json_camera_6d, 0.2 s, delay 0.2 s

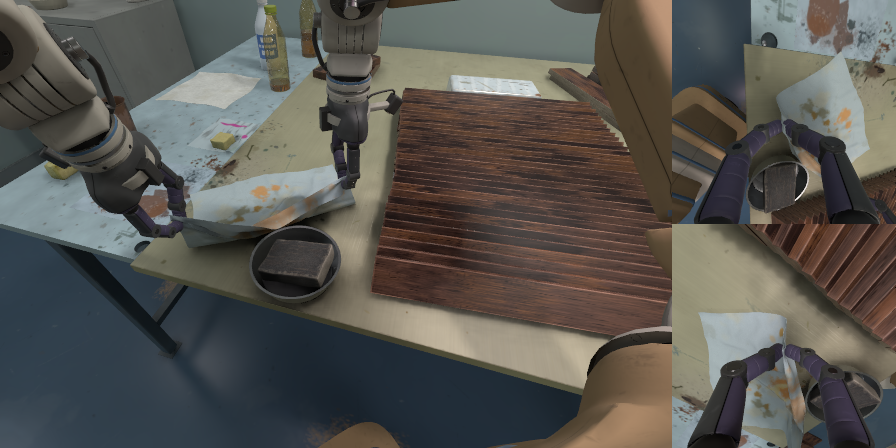R 14 -79 526, -2 67 74, 33 71 -63, 0, tips 0 -7 146, 0 7 146. L -228 -7 431, 1 45 89, 16 -88 44, 0, tips 0 5 146, 0 -7 148. Camera 1179, 0 -69 -72
{"right": {"position": [0.014, -0.079, 0.526], "rotation": [0.946, -0.231, 0.229, 0.325, 0.706, -0.629], "gripper": 0.000, "thumb": [0.000, -0.007, 0.146], "index": [0.000, 0.007, 0.146]}, "left": {"position": [-0.228, -0.007, 0.431], "rotation": [-0.987, -0.136, 0.083, 0.159, -0.883, 0.442], "gripper": 0.000, "thumb": [0.000, 0.005, 0.146], "index": [0.000, -0.007, 0.148]}}

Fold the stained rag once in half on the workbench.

{"right": {"position": [0.014, -0.130, 0.481], "rotation": [0.919, -0.276, 0.283, 0.389, 0.752, -0.533], "gripper": 0.000, "thumb": [0.000, 0.027, 0.122], "index": [0.000, -0.039, 0.109]}, "left": {"position": [-0.227, -0.063, 0.381], "rotation": [-0.997, -0.064, 0.045, 0.077, -0.916, 0.393], "gripper": 0.000, "thumb": [0.000, -0.029, 0.122], "index": [0.000, 0.041, 0.106]}}
